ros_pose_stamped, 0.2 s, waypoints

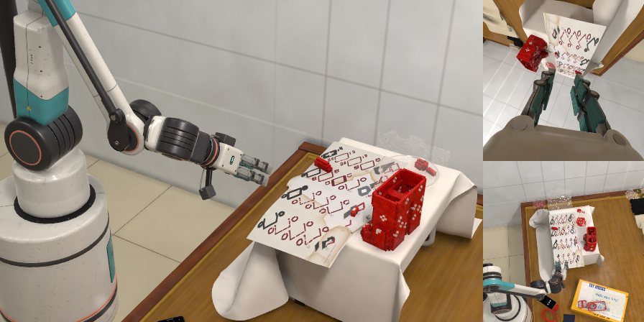R 471 -136 514, 70 33 -63, -55 81 -19, 40. Camera 121 -1487 1449, 19 82 -55, 97 -24 -1
pose: {position: {x: 0.4710, y: -0.1365, z: 0.5142}, orientation: {x: -0.302, y: 0.851, z: 0.043, w: 0.428}}
gripper: {position: 0.0401}

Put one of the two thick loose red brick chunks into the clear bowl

pose: {position: {x: 0.4897, y: -0.1126, z: 0.5059}, orientation: {x: -0.364, y: 0.846, z: 0.015, w: 0.390}}
